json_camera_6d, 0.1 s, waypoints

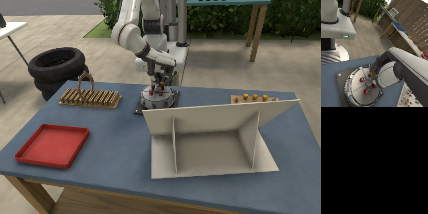R 4 -112 971, 6 77 64, 87 -35 34, 9, tips 20 51 176, 33 81 177, 8 83 178, -14 61 80, -31 59 72. Base. Camera 636, -7 -77 -64
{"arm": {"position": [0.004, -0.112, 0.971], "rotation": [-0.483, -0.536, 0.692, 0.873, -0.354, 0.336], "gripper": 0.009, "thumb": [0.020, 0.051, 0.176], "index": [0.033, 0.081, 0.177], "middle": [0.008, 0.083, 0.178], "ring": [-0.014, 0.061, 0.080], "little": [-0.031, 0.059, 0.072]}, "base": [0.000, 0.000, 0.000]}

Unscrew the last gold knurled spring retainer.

{"arm": {"position": [0.004, -0.112, 0.971], "rotation": [-0.472, -0.548, 0.691, 0.879, -0.349, 0.325], "gripper": 0.000, "thumb": [0.020, 0.056, 0.175], "index": [0.033, 0.080, 0.176], "middle": [0.008, 0.081, 0.177], "ring": [-0.014, 0.061, 0.079], "little": [-0.030, 0.059, 0.072]}, "base": [0.000, 0.001, 0.000]}
